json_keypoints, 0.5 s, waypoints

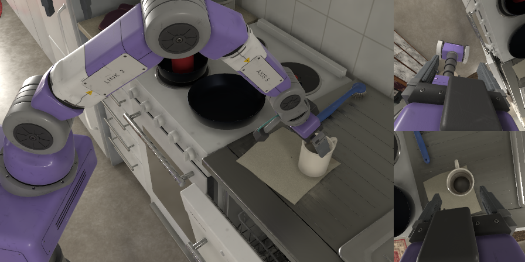R 267 -683 1029, 34 -36 -87, -73 -68 0, 94. L 427 -45 1226, 0 0 -100, 0 -100 0, 94. Camera -465 -574 1723, 71 16 -69, 20 -98 -2
{"right": {"points": [225.8, -640.4, 1133.2, 308.4, -644.3, 1029.2, 225.3, -722.3, 1028.7]}, "left": {"points": [426.8, -44.8, 1346.2, 426.9, -101.9, 1226.2, 426.9, 12.1, 1226.1]}}

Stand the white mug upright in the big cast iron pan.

{"right": {"points": [254.7, -675.6, 1052.4, 337.2, -680.2, 948.4, 253.7, -757.7, 948.0]}, "left": {"points": [427.2, -44.6, 1346.0, 427.2, -101.6, 1226.0, 427.2, 12.4, 1226.0]}}
